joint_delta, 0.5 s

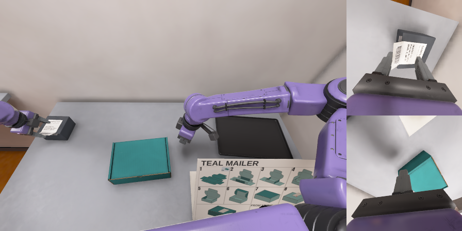R joints 102 45 66 120 -67 -74 35, 411 -99 173, 1 17 -98, -85 53 9, 0. L joints 95 56 51 53 -42 -58 -100, 609 544 111, 29 -5 -96, 94 -17 29, 60. Torso joints 828. Base. Head -9 53. Camera 123 -11 738, 60 -9 -80, -16 -99 0

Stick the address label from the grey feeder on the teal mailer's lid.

R500500500500500500500501 L507514493521490508503447 B500500500
